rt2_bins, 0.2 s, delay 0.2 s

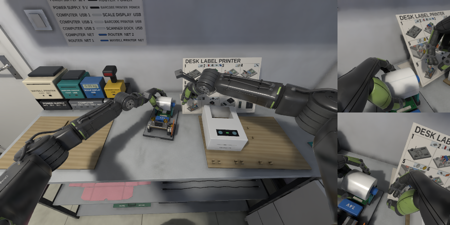R 637 -76 956, 6 32 -95, 99 -15 1, 10, tips 15 34 124, 24 59 125, 6 60 125, -10 40 66, -22 39 60. L 670 33 915, 17 -60 -78, -93 17 -33, 63, tips 15 -7 124, 24 -86 125, 6 -85 125, -10 -43 56, -22 -42 51. Base. Head 0 43. Camera 108 0 1380, 72 0 -69, 0 -100 0

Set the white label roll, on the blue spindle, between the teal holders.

0 128 128 128 128 128 128 227 128 128 128 128 128 128 128 128 128 128 128 128 128 128 128 128 129 125 128 128 128 127 128 128 128 128 128 128 128 128 128 128 128 128 128 128 128 128 128 128 128 128
